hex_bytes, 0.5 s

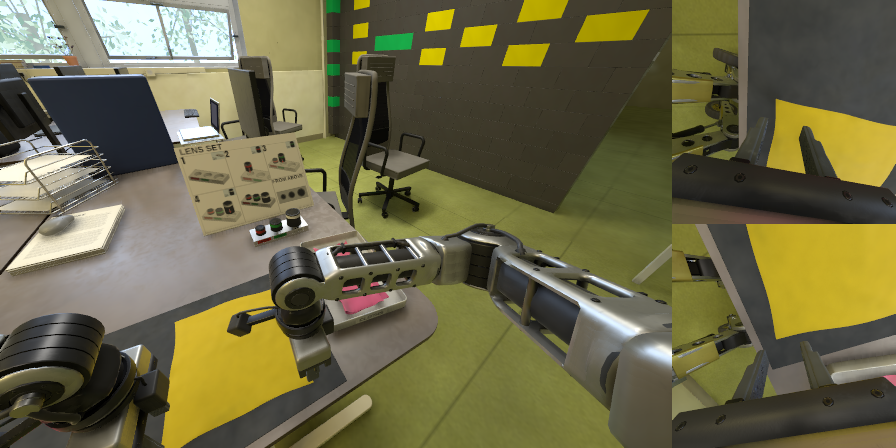R -50 427 193, 0 100 0, -40 0 92, 42. L -256 427 99, 0 100 0, -40 0 92, 42. Base. Camera 496, 0 58 82, 100 0 0

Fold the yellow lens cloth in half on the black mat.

80C80684C8008008009EC7FA80C84D8008008009E8800800838
